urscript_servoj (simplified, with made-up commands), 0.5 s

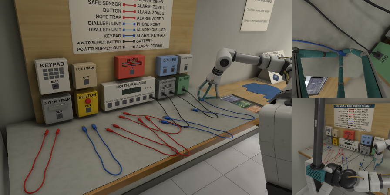R joints 133 73 -109 110 -94 82 -133, 587 -350 12, 34 -6 -94, 92 -17 34, 17, tips 0 -19 167, 12 5 201, -11 5 201. Torso joints 174. Base. Camera -26 717 495, 67 -63 -39, -67 -74 5
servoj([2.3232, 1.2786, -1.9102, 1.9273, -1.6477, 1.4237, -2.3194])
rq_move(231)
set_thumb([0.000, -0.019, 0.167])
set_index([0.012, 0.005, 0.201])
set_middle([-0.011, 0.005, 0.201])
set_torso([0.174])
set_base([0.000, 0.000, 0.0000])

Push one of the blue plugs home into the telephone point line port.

servoj([2.4286, 1.2022, -1.8656, 1.8291, -1.5427, 1.5427, -2.3670])
rq_move(252)
set_index([-0.001, 0.002, 0.197])
set_middle([0.003, 0.003, 0.197])
